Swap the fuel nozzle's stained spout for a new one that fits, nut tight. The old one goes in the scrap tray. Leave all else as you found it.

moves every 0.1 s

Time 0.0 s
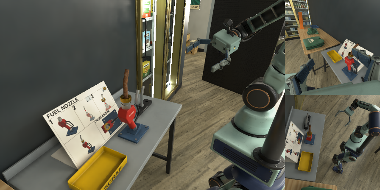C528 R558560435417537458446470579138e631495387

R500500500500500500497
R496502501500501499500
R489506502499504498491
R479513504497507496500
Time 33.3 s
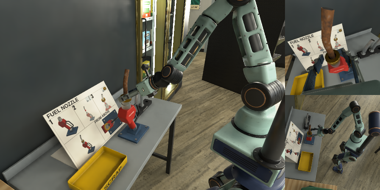C528 R481611451434558548559501581073e581502429

R497501497500540499500e448521493
R496502495500546499500
R496503496499548499500
R496503496499548499500
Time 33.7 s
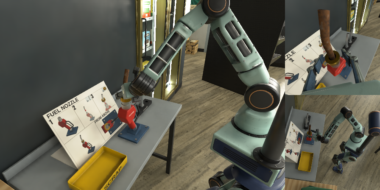C528 R480611451477558578596501528073e557514426

R495503496500545499500
R495503497500542499500
R497503498500533499500
R498502499501521500467
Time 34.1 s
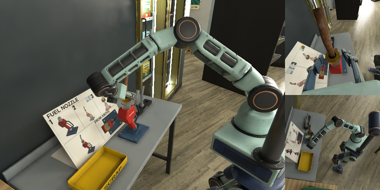C528 R478612450527559576595499468073e536534420

R498501500501512501500
Re494507493
R500501500500497500500e502493492
R501500499500490500500e510481494
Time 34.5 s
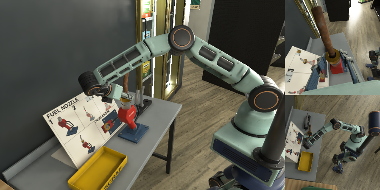C528 R478612450533559574591500460054e534537418

R502500500500479500500
R503500501500468500500
R503500502500463500500
R503500503500461500500
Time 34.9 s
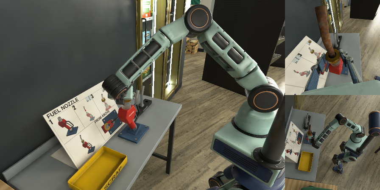C528 R479612449497558581600501503054e547520419

R503499503500461499500
R502500503500460499500e550466510
R502499504500462499500
R501499504500464499500
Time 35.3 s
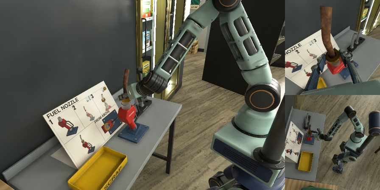C528 R480612450450558565580501561054e569504422

R500500503500467499500
R500500503500471500500
R499500502500474500500e527498521
R499500501500475499500
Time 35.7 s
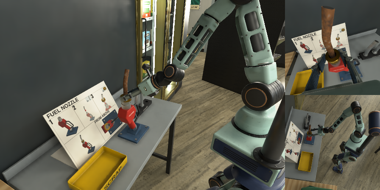C528 R481612451426558534542501591054e585500429

R499501500500475499500
R499501500500473500500
R498501499500473500500
R498501499500474500500
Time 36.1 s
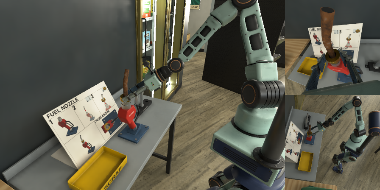C528 R482612452419559503503500600054e600508451

R498500499501474500500
R497500500501473501500e536575564
R497499501500472502500e521576551
R497499501500469502500
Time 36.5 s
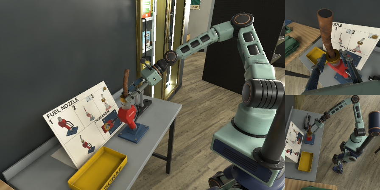C528 R482612453426560470462500593054e615537478

R496499502500465502500
R496500502499462502500
R496500502499461502500
R496501501499465502500
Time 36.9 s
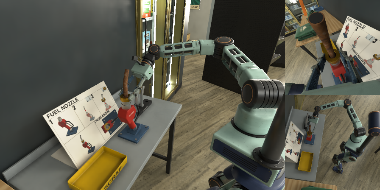C528 R481612454455560434418501557054e600563487

R497501500499473502500e446523494
R497501500499483501500
R498501500500492501500
hold
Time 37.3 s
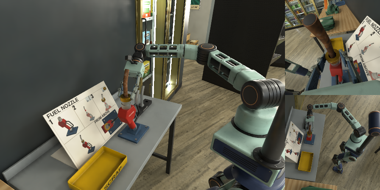C528 R481612454476559423405501530054e582569484

hold
R500501500500507501519
R500501499500515501500
R500500499500526501500e555487509
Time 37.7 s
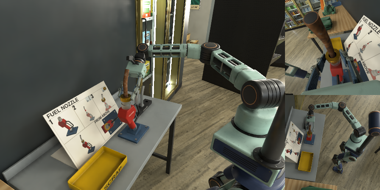C528 R481613454468559426408501540061e589567486

R499498499500536501500
R500497498500540501500e564467497
R500497497499541501500
R499498497498539502500
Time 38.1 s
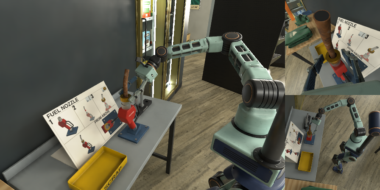C528 R481612453434560454443500582073e613552485

R500499497499535501500
R500499497499531501500
R499500498499529501500
R499500499500529500500e458439437
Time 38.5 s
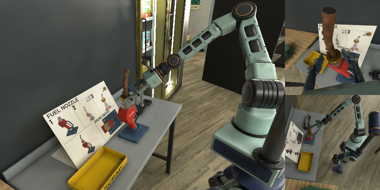C528 R482612451419558490488500599073e608519464

R499500500500530499500
R499500501501531499500e455464438
R499499500501531500500
R499500500501531499500
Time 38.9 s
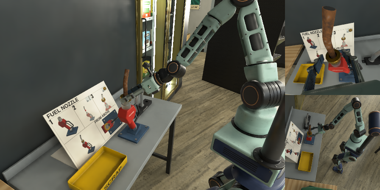C528 R481612451423558527533501594073e590503439

R498499499500532499500e462497466
R498499497500533499500
R498501498500538499500
R496502496500544499500
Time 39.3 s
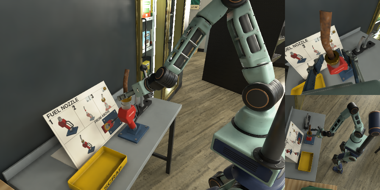C528 R481610452445557561575501566073e573504428

R495504495499548498500
R496504496499549498500
R496504495499547499500
R496504496500544499500
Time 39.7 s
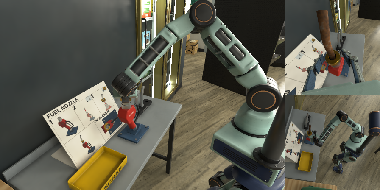C528 R479611450500559581600500500073e547522424

R496503497500536499500
R497503498500526500500
R499503500500516500467
R499502500500508500500
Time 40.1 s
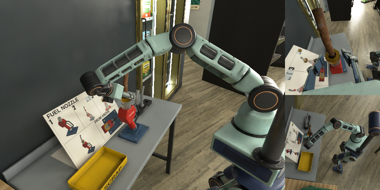C528 R478611450533559574591499460072e534538420

R499501500501500500500e499499493
R500500500501492501500e507484493
R502500500500483501500
R502499501500473500500
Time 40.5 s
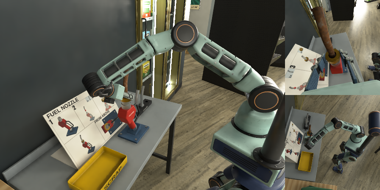C528 R478612449525558577595500469054e537533418

R503499501500465500500
R503499502500461500500
R503499503500460500500
R502499503500461499500
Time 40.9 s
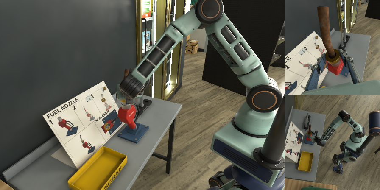C528 R479612449477558578596501527054e556513421

R502499504500461499500e551470510
R501499504500462500500e548477511
R501499504500464500500e543482509
R500499503501469499500e534489510
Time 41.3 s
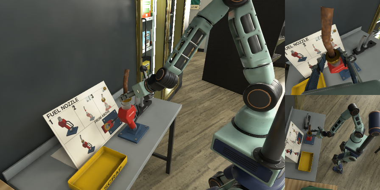C528 R481612450437558551563501577054e578501425

R499500502501474499500
R499500501500474499500
R499500501500474499500
R499501500501473499500
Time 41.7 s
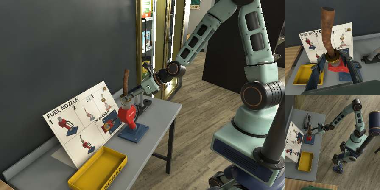C528 R482612451422559521527501596054e591502436

R499501499501472500500
R498500499501472500500
R498500499501473501500
R498499500501473501500e537573565
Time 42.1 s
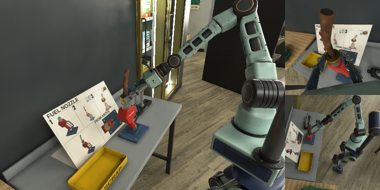C528 R482612453421560487485500599054e610521466

R497499501501471501500e522576553
R497499501500469502500e504571540
R496499501500467503500
R496499502500463502500
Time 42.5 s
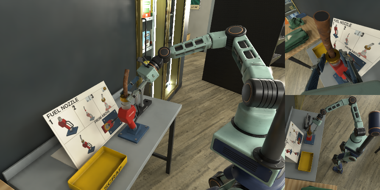C528 R482612453437560451440501580054e612551485

R496500502500462502500
R496500501499464502500
R497501501499473502500e447524494
R498501500500483502519
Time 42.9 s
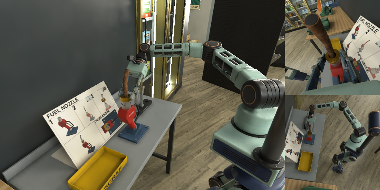C528 R481612454470558425407501538054e587567485

R499501500500496501500
R499500499500509501500
R500499498501524501500e549485509
R501499498501535501500
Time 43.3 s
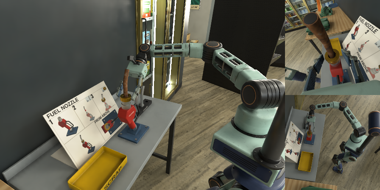C528 R480612454462559429412500547073e593565487

R502498497500540501500e567468499
R502499496499541500500
R501499496499540501500
R501500496499537501500
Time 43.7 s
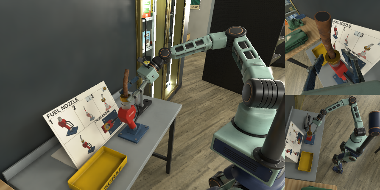C528 R481612453428559462453499588073e615544482

R501500496499533500500
R500501497499531499500
R500501498500530500500e460438437
R500500499501530500500
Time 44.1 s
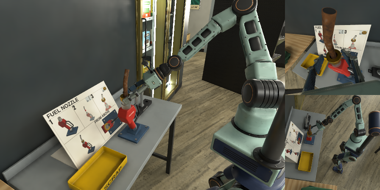C528 R481612451419558499499501600073e604513458

R501501500501530499500
R499499500501531499500e457473439
R499498500500531499500
R499499499500530499500
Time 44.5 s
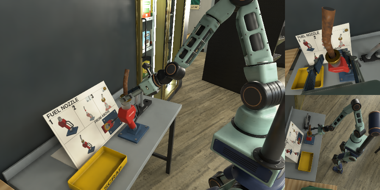C528 R481611451426558535543501590073e586502434

R498500498501530499500
R497501498500536499500
R497501497500543499500
R496502495500546499500
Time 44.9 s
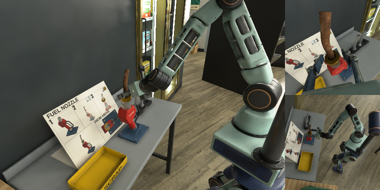C528 R480610451455558568584501555073e568506426

R496503495499549499500
R496504496499548499500
R496503497500544499500
R496502498500538499500
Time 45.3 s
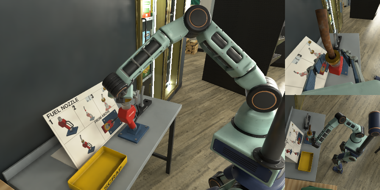C528 R479611450510559580599500488073e543526422

R497503498500528500500
R498503499501516500500
R499501500501508500500
hold
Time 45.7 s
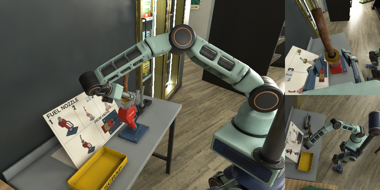C528 R478611449534559574591499459073e534538419

hold
R500500501
hold
R500500500500500500467
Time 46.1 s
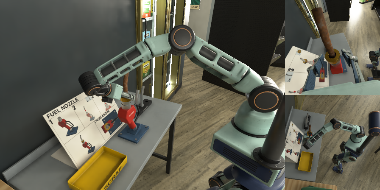C528 R478612450534558574591500459073e534538419

R500500500
R499500500500502500500
R500500500500498500500
R501500500500491500500
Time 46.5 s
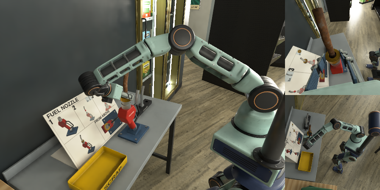C528 R478611449532558575592500461054e534538419

R502500501500480501500
R503500501500470500500
R503500501500463500500
R503500502500461500500
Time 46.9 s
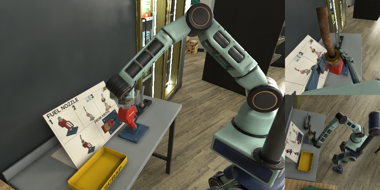C528 R479611449492558581600500510054e546522421

R502499503499461500500
R502499504499462500500e551465509
R501499504500461500500
R501499504500462500500
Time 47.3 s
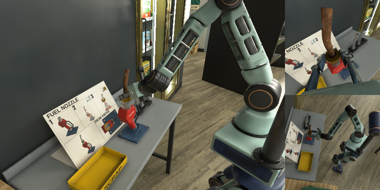C528 R481611450446558561576501565054e569505424

R500500503500466500500
R500500503500470500500
R499500502500472499500
R499500501500473499500
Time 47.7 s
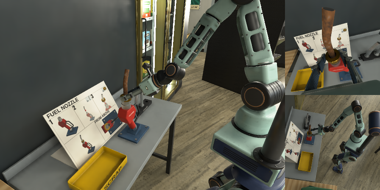C528 R481611451424558530537501593054e586500430

R498501501500473499500
R498501500500473500500
R498501499500473500500
R498501499501472500500
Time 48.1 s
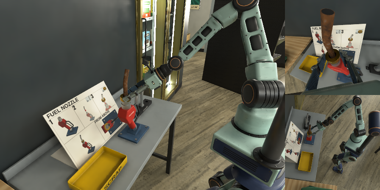C528 R482612452420559497496500600054e602510454

R497500500501472501500
R497500501501470501500e530577561
R497500501500469502500e513574547
R496499501500467502500
